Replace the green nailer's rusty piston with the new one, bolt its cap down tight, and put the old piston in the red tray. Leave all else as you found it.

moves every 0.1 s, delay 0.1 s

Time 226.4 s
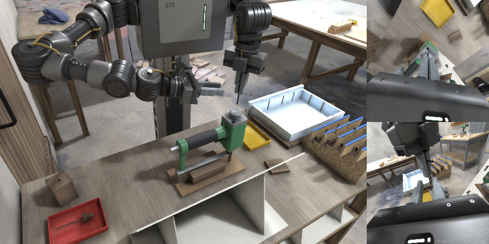C537 R528592413596517522523500403024e400570413 L542597417500600500593500462004e583512461

R499501483500487500500 L496500490500443500500e490503496
R500500484500486500500 L496501490500443500500e490502496
R500500484500487500500 L496500490500444500500e490502496
R500500484500487500500 L497500490500444500500e491503496
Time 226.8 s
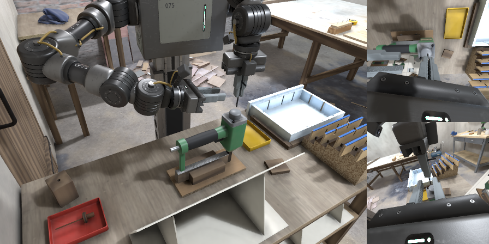C537 R527592406590517540541500409024e407568410 L540597413500600500592500540004e579513459

R500501484500487500500 L498500490500444500500e490502497
R500500485500487500500 L497500490500443500500e490503496
R500501486500487500500 L496500490500444500500e490504496
R501499485500487500500 L496500490500444500500e489503496
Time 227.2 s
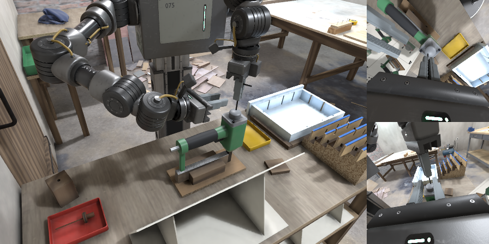C537 R527593400581517556557500418024e419565407 L539597408500600500536500593004e575514458

R502500485500487501500 L496501490500443500500e489504496
R503499486500487500500 L497501490500443500500e490504496
R503499488499487500500 L498502492500443500500e492505496
R504499490499487500500 L499504494500443500500e494504497
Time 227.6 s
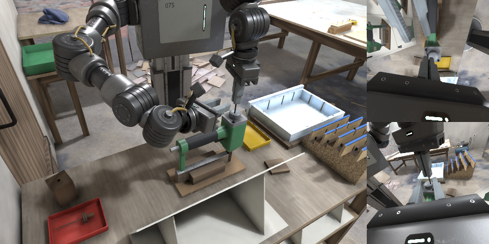C537 R527592394570517570571500429024e436563406 L537598404500600500459500591004e571516456

R505500493500487500500 L500506497500446500500e498505497
R505500496500489500500 L500506499500455500500e500504498
R504501499500493501500 L500504500500468500500e501504498
R502501500500496500500 L500502501500483500500
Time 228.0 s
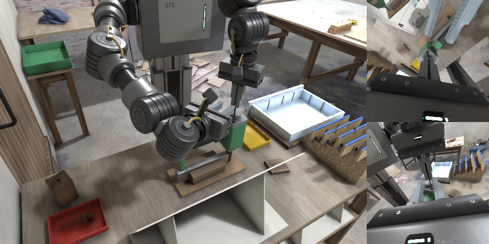C537 R529592391557517580581500442024e453564408 L537600403500600500410500544004e570518455

hold
L499500501500499500500
L500500500
hold
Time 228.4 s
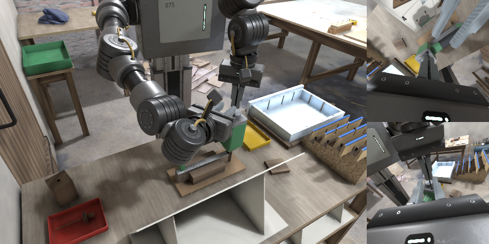C537 R529592391556517581583500444024e455565408 L537600403500600500406500535004e571518455

L501501500
L500503501
L500505501
L500506501
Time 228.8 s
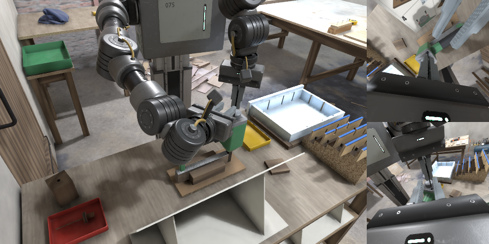C537 R529592391556517581583500444024e455565408 L537601403500600500406500535004e571519455

L501506501
L501504500
L500503500
L500503501
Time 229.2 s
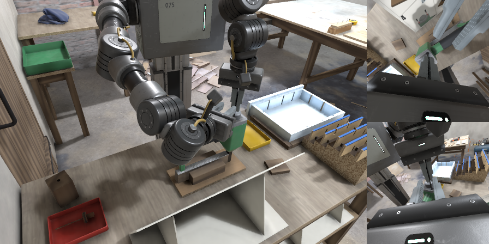C537 R529592391556517581583500444024e455565408 L538603403500600500406500535004e572520454

L500503501
L500503501500501500500
hold
hold
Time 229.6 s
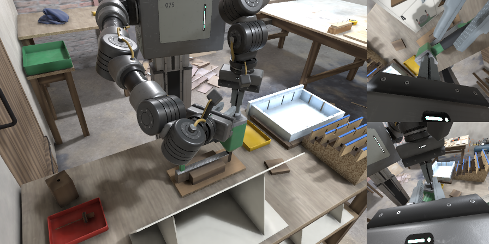C537 R529592391556517581583500444024e455565408 L538604403500600500407500536004e572520454

L500500501500524500500
L500500501500547500500
L499500501501560500500e491486506
L499500501500561499500
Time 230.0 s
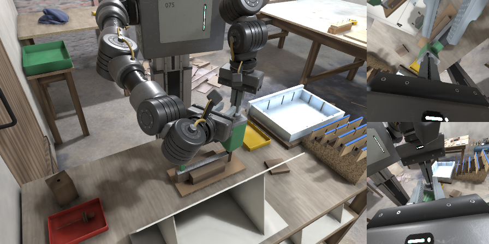C537 R529592391556517581583500444024e455565408 L537604403500600499429500570004e571517455

L499500501500561499500
L500501501500561500500
L500501502500562500500
L500501502500562500500e498495502
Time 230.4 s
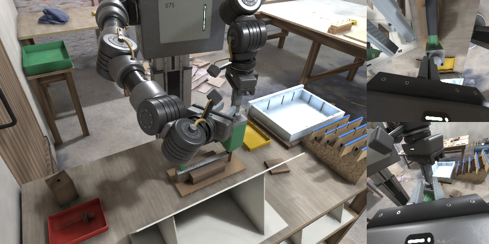C537 R529592391556517581583500444024e455565408 L537604404500600500507500600004e568512458

L501501502500561499500e499500500
L501501501501560500500e501502499
L501501501501560500500e500500500
L501501501500560500500e501500500
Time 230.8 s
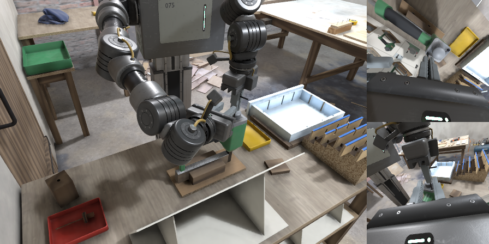C537 R529592391556517581583500444024e455565408 L537604404500600500580500560004e568512458

L501501501500561500500e502501500
L501501501500561500500e501501500
R500499500 L501501500501561500500e500501500
L501501500500561500500e500500500
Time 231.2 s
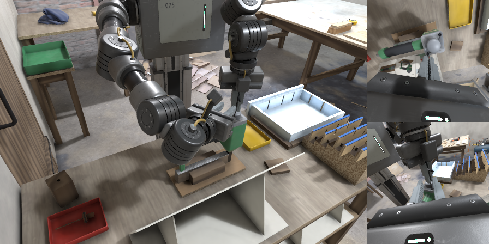C537 R529592391556517581583500444024e455565408 L538604404500600500598500479004e568512458

L501501500500562500500e500501499
L501501500500561500500e501502499
L501501500501561500500e501503499
L501500500501561500500e499501499
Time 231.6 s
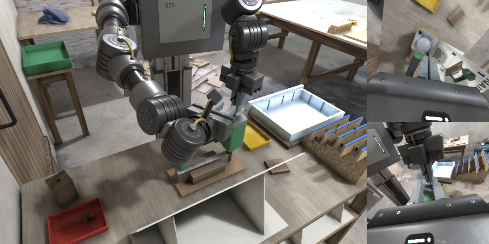C537 R529592391556517581583500444024e455565408 L538604404500600500548500412004e568512458

L501500500500561500500e499499500
L500500500500560500500e500501499
L500500500500549500500
L500500500500537500500
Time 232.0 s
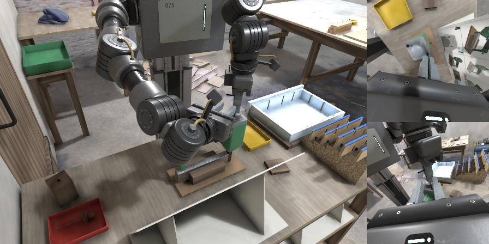C537 R529592391556517581583500444024e455565408 L538604404500600500467500406004e568512458

L501498500500520500500
L501495500500503499500
L501494501501476499500
L501495501500452500500
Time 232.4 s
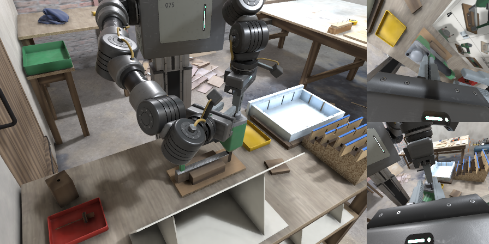C537 R529592391556517581583500444024e455565408 L538604403500600500446500416004e567511458

L500499501500440500500
L500501501500437500500
L500501501500437500500
L499500501500437500500
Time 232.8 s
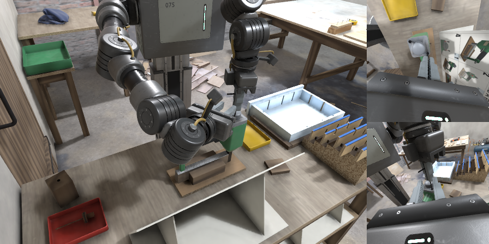C537 R529592391556517581583500444024e455565408 L538603404500600500529500404004e571516456

L499499501500437500500
L499500501500437500500e502506498
L499500501500437500500e499501499
L498500500500437500500e498500500
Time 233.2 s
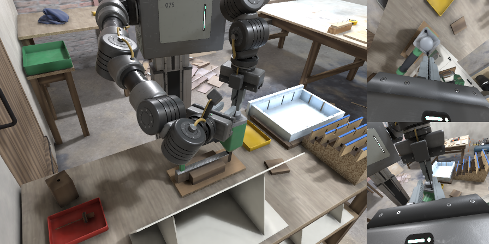C537 R529592391556517581583500444024e455565408 L538603404500600500592500462004e573519455

L498500500500436500500e499500500
L499500500500436500500e499500500
L500499500500437500500e499500499
L500500500500437500500e499501499
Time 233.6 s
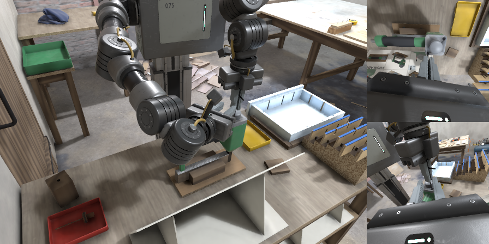C537 R529592391556517581583500444024e455565408 L537603404500600500588500548004e572519455

L500500500500436500500e499500500
L499500500500437500500e499500500
L499499500500437500500e499501499
L500500500500437500500e499500500
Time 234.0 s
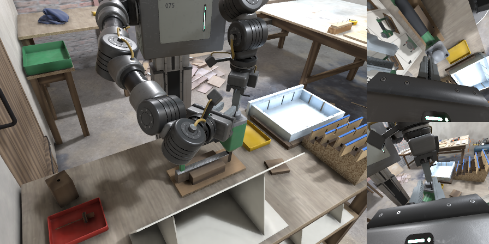C537 R529592391556517581583500444024e455565408 L537603404500600500519500598004e572520454

L501500499500437500500e498498501
L501500499500437500500e499499500
L501499499500436500500e500500500
L500500500500436501500e500499500
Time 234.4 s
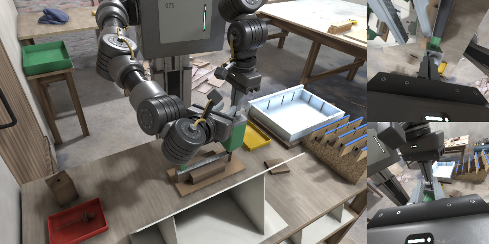C537 R529592391556517581583500444024e455565408 L537603403500600500436501576004e572519454

L501500500500437500500
L501499500500441500500e501502499
L500501500500461500500
L499502500
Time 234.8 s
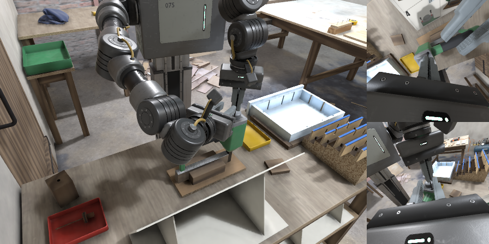C537 R529592391556517581583500444024e455565408 L538603403500600500400500503004e572520454

L499504501500497500500
L500504500
L501503500
hold
